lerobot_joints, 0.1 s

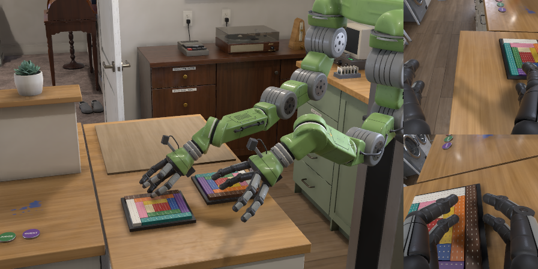R joints -30 32 36 25 -15 -48 152, 780 114 945, 82 12 -55, -1 -97 -23, 37, tips 18 -27 146, 18 27 147, -18 27 147, -18 -27 147. L joints 30 -17 77 59 50 -83 86, 633 399 1036, 82 0 -58, 0 -100 0, 126, tips 18 83 141, 18 -83 141, -18 -83 141, -18 83 141. Torso joints 693. Base. Camera 1002 1492 1641, -25 -90 -36, -96 27 0
{"right_j1.pos": -29.7, "right_j2.pos": 31.8, "right_j3.pos": 36.3, "right_j4.pos": 24.6, "right_j5.pos": -14.7, "right_j6.pos": -48.1, "right_j7.pos": 151.7, "right_grip.pos": 30, "right_thumb_x.pos": 18.4, "right_thumb_y.pos": -26.6, "right_thumb_z.pos": 146.3, "right_index_x.pos": 18.4, "right_index_y.pos": 26.8, "right_index_z.pos": 146.8, "right_middle_x.pos": -18.4, "right_middle_y.pos": 27.1, "right_middle_z.pos": 146.5, "right_ring_x.pos": -18.4, "right_ring_y.pos": -27.1, "right_ring_z.pos": 146.7, "left_j1.pos": 30.1, "left_j2.pos": -17.0, "left_j3.pos": 77.0, "left_j4.pos": 59.2, "left_j5.pos": 49.9, "left_j6.pos": -83.3, "left_j7.pos": 86.3, "left_grip.pos": 100, "left_thumb_x.pos": 18.4, "left_thumb_y.pos": 83.3, "left_thumb_z.pos": 141.3, "left_index_x.pos": 18.4, "left_index_y.pos": -83.1, "left_index_z.pos": 140.9, "left_middle_x.pos": -18.4, "left_middle_y.pos": -83.3, "left_middle_z.pos": 141.0, "left_ring_x.pos": -18.4, "left_ring_y.pos": 82.9, "left_ring_z.pos": 141.0, "t1.pos": 693.1, "forward.pos": 0.0, "left.pos": 0.0, "turn_left.pos": 0.0}

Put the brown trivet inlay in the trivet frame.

{"right_j1.pos": -29.7, "right_j2.pos": 31.3, "right_j3.pos": 37.8, "right_j4.pos": 24.9, "right_j5.pos": -13.7, "right_j6.pos": -49.4, "right_j7.pos": 151.1, "right_grip.pos": 30, "right_thumb_x.pos": 18.4, "right_thumb_y.pos": -26.7, "right_thumb_z.pos": 146.3, "right_index_x.pos": 18.4, "right_index_y.pos": 26.7, "right_index_z.pos": 147.0, "right_middle_x.pos": -18.4, "right_middle_y.pos": 27.8, "right_middle_z.pos": 146.3, "right_ring_x.pos": -18.4, "right_ring_y.pos": -27.4, "right_ring_z.pos": 146.4, "left_j1.pos": 30.2, "left_j2.pos": -17.0, "left_j3.pos": 77.0, "left_j4.pos": 59.2, "left_j5.pos": 49.9, "left_j6.pos": -83.3, "left_j7.pos": 86.3, "left_grip.pos": 100, "left_thumb_x.pos": 18.4, "left_thumb_y.pos": 82.8, "left_thumb_z.pos": 141.3, "left_index_x.pos": 18.4, "left_index_y.pos": -83.7, "left_index_z.pos": 141.2, "left_middle_x.pos": -18.4, "left_middle_y.pos": -83.4, "left_middle_z.pos": 141.0, "left_ring_x.pos": -18.4, "left_ring_y.pos": 83.0, "left_ring_z.pos": 141.0, "t1.pos": 693.1, "forward.pos": -0.2, "left.pos": -0.1, "turn_left.pos": 0.0}
